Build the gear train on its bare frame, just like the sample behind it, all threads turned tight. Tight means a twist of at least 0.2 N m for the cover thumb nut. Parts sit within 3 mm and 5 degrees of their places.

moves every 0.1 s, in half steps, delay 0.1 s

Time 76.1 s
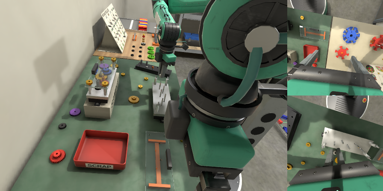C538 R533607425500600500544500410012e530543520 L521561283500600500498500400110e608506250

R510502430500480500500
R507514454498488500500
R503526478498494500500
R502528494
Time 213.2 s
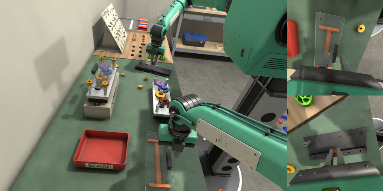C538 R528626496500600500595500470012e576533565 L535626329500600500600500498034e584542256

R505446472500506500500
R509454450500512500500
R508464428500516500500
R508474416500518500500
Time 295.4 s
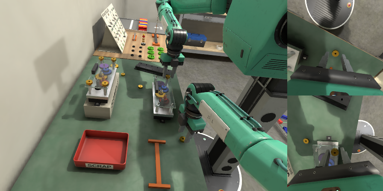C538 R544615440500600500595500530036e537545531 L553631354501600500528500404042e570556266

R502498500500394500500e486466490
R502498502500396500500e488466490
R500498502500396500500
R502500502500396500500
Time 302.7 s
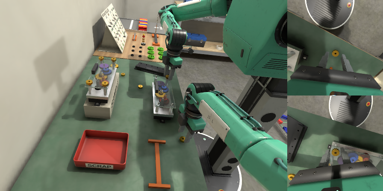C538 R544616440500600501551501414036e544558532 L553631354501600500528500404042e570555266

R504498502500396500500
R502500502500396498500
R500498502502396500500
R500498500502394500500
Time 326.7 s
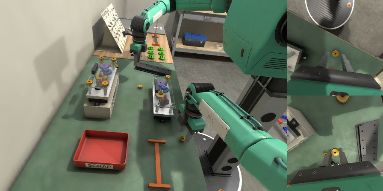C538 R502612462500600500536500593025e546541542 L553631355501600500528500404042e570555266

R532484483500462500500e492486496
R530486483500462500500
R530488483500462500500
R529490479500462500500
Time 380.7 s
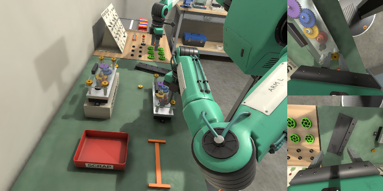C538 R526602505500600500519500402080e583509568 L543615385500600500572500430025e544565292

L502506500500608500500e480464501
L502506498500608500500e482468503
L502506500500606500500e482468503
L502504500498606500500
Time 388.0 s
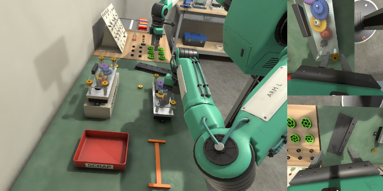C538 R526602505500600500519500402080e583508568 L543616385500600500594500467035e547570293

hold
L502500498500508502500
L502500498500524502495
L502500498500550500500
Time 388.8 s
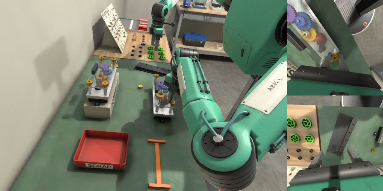C538 R526602505500600500519500402080e583508568 L543616385499600500564500423025e543564292

L502500500500604500500e480466503
L502498500500604500500
L500498500500606500500
L500498500498606500500
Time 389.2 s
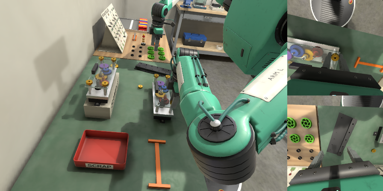C538 R526602505500600500519500402080e583508568 L543616385500600500492500400025e539557292

L500498502498604500500e478464509
L500498502500604500500e478462509
L500496502500606500500e480464509
L500498502500606500500e482466509
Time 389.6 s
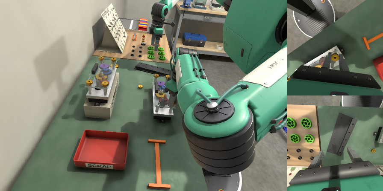C538 R526602505500600500519500402080e583508568 L543616385500600500425500434025e536550293

L500498502500606500500e484464508
L502498502502606500500e486466508
L502498502502604500500e486466508
L502498502500604500500
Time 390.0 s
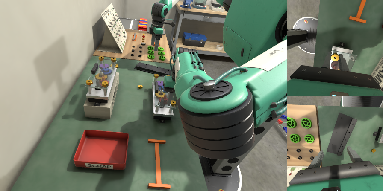C538 R526602505500600500519500402080e583508568 L543616385500600499400500506025e532542295

L502498502500606500500
L502498502500606500500
L502498502500606500500
L502498502500604500500e484462514
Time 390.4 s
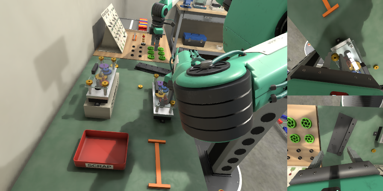C538 R526602505500600500519500402080e583508568 L543616385500600499433501574025e529536297

L502498502500606500500e484460516
L502498502500606500500e486462516
L502498502500604500500e488466516
Re496502498 L502498500500604500500e489464518
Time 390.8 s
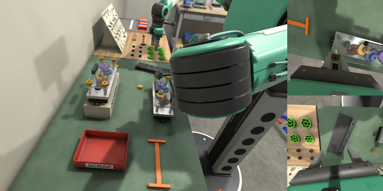C538 R526602505500600500519500402080e583508568 L543616385499600499504501600025e526528300

L502498500500606500500e489464518
L502496500500604500500e491462518
L502496500500604500500e491462520
L502496500500594500500e491462520
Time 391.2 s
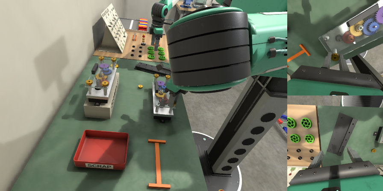C538 R526602505500600500519500402080e583508568 L543616385499600500572501569025e524520304

L502496498500576500500e494470516
L502496498500548500500
L502496498500520500500
L502496498500506500500
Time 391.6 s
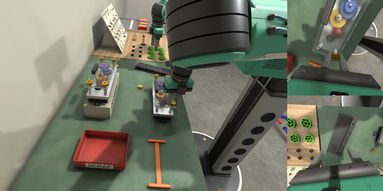C538 R526602505500600500519500402080e584509568 L543616385499600500598501521025e523514307

hold
hold
L502496498500500500515
L502496498500500500511
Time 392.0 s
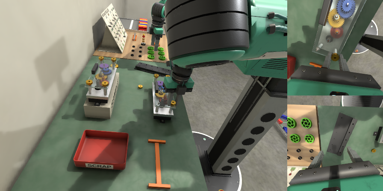C538 R526602505500600500519500402080e584509568 L543616385499600500598501518025e523514308

hold
hold
L502500498500490500500
L502500498500476500500
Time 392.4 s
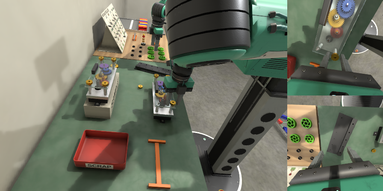C538 R526602505500600500519500402080e584508568 L543616385500600500598500518036e523514308

L502500498500452500500
L502500498500422500500
L502500498500402502500
L502498500500396502500
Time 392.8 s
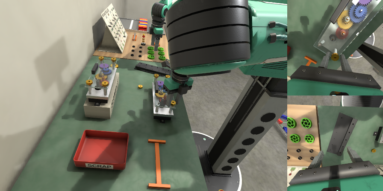C538 R526602505500600500519500402080e584509568 L543616385500600500586500551036e523518305

L502498498502396500500
L502500498502394500500
L502500498500394500500
L502500500500396500500
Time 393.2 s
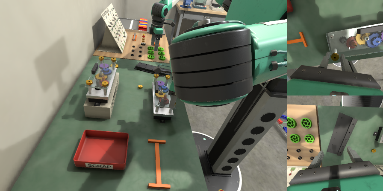C538 R526602505500600500519500402080e584509568 L543616385500600500526500597036e526526300

L502500500500396502500e510530488
L502500498500394502500e510528490
L502500498500394500500
L502500500500396500500
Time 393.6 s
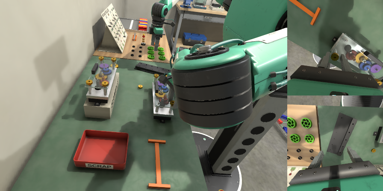C538 R526602505500600500519500402080e583508568 L543616385500600500460500592036e528533298

L502498500500396500500
L502498498500396500500
L502498498500394502500
L504498498500394502500e514530492
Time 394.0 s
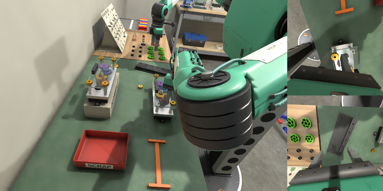C538 R526602505500600500519500402080e583508568 L543616385500600499404500528036e531541295

L504500500502396500500e514528492
L500498500502396500500
L500498498500394500500
L502498498500396500500
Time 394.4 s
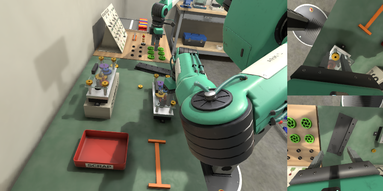C538 R526602505500600500519500402080e583508568 L543616385500600500412500453036e534548294

L502500498500396500500e516532496
L502500498500396502500e516530498
L502500500500396502500e518532497
L504500500502394500500e518534497
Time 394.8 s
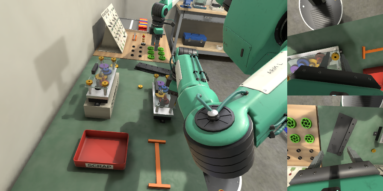C538 R526602505500600500519500402080e583508568 L543616385500600500470500405036e538555293

L502500500502394500500e518534497
L502498500500394500500e518536501
L502498500500396502500e520534501
L502500498500396502500e522536501
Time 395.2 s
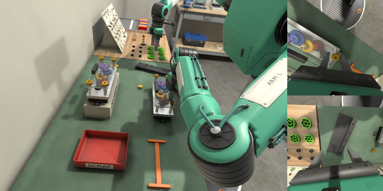C538 R526602505500600500519500402080e583508568 L543616385500600500545500411036e542562293

L502500498500406500500e520532501
L500500498500426500500e514524502
L500500498500452502500
hold
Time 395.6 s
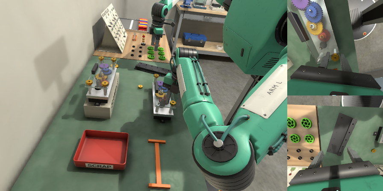C538 R526602505500600500519500402080e583508568 L543616385500600500589500454036e546569293

L502498498502496500500
hold
L502498498500500500485
L504500500
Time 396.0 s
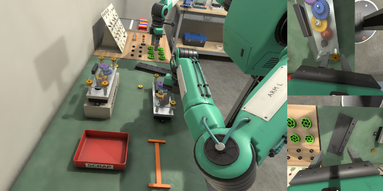C538 R526602505500600500519500402080e583508568 L543616385500600500594500467036e547569293

hold
hold
L500500500500508500494
L500498500500524500500
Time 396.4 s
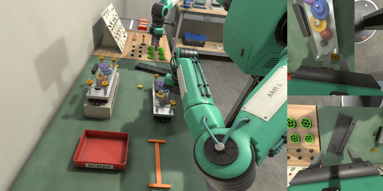C538 R526602505500600500519500402080e583508568 L543616385500600500594500467025e547570293

L500498500500550500500
L500498500500580500500
L500500500500598500500e478462497
L500500500500606500500e476458499
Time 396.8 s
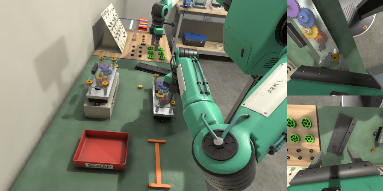C538 R526602505500600500519500402080e583508568 L543616385500600500571500430025e545567293

L500500500500606500500e478462501
L500500500500606500500e478466501
L500500500500606500500e480466503
L500500500500608500500e480464503
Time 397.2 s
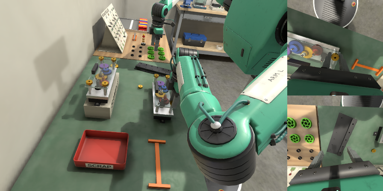C538 R526602505500600500519500402080e583508568 L543616385500600500503500400025e540559292

L500500500500608500500e480464505
L500500500500608500500e482466505
L500498500500608500500e482466507
L500498502500606500500e482464509
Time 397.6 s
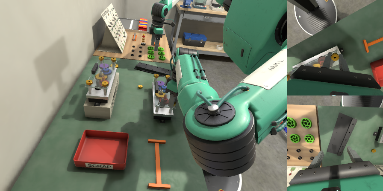C538 R526602505500600500519500402080e583508568 L543616385500600500432500427025e537551293

L500498502500606500500e482464511
L500500502500606502500e482466511
L500498502500606502500e482466511
L500498502500606500500e484466510
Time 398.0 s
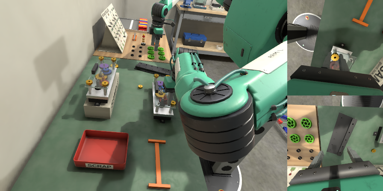C538 R526602505500600500519500402080e583508568 L543616385500600499400500495025e533544294

L500498502500606500500e484464510
L502498502500608500500e484464512
L502498500500608500500e486466512
L502498500500608500500e486464512
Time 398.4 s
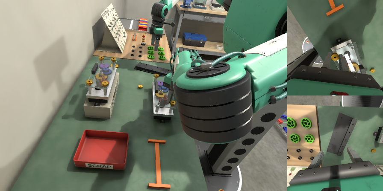C538 R526602505500600500519500402080e583508568 L543616385500600499425501566025e530537297

L502498500500606500500e486464512
L502498502500606500500e486466514
L502498502500606500500e486464516
L500498502500606500500e487462518
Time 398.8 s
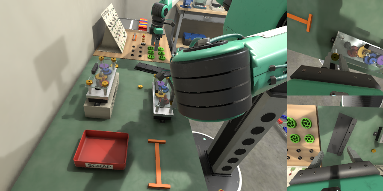C538 R526602505500600500519500402080e583508568 L543616385499600499493501600025e527530299

L500498502500606500500e487460518
L500498502500606500500e489462520
L500498502500606500500e489460520
L500498502500606500500
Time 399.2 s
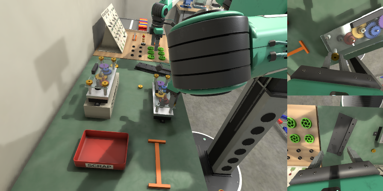C538 R526602505500600500519500402080e583508568 L543616385500600499565501576025e525522303

L500498502500594500500
L500498500500576500500
L500498500502550500500
hold
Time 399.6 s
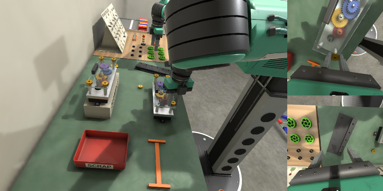C538 R526602505500600500519500402080e583508568 L543616385500600499597501524025e523515307

hold
L500498500500500500500
hold
hold
L500498500500500500514
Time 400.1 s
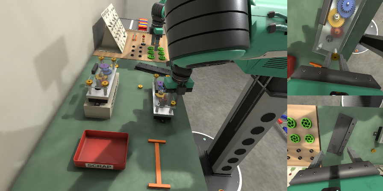C538 R526602505500600500519500402080e583508568 L543616385500600500598500519025e522514308

L500498500500500500511
hold
hold
L504498498502492502500
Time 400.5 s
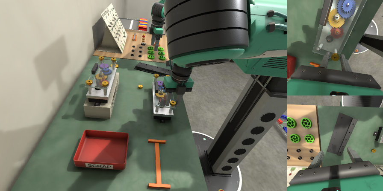C538 R526602505500600500519500402080e583508568 L543616385500600499598500518036e522514308

L504498498502476502500
L502498498500450500500
L500498498500422500500
L502498498500402500500
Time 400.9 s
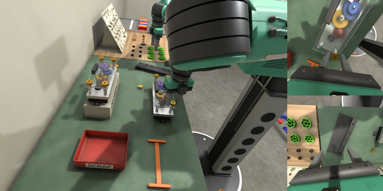C538 R526602505500600500519500402080e583508568 L543616385499600500593501537036e523516306

L504500498500396500500
L502500498500394500500
L502500498500396502500e510534484
L502500498500396502500e510532486
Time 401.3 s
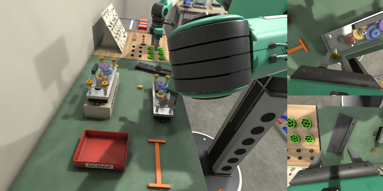C538 R526602505500600500519500402080e583508568 L543616385500600500544500590036e525524302

L502500500502394500500e512534486
L502498500502394500500
L502498498500396500500
L502500498500396500500
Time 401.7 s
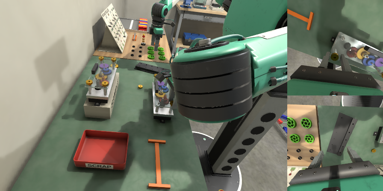C538 R526602505500600500519500402080e584509568 L543616385500600500468500595036e528531298

L502502498500396500500
L502500498500394502500
L502498498500394502500e514530492
L502500500500394500500e512528492
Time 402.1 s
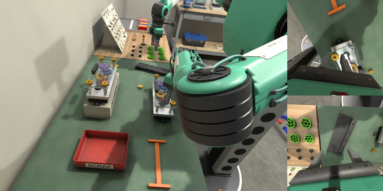C538 R526602505500600500519500402080e584509568 L543616385500600500411500546036e531539296

L502500500500396500500e512530494
L502500500500396500500e514534492
L502498500502396502500e516534492
L502498498500396502500e516534494
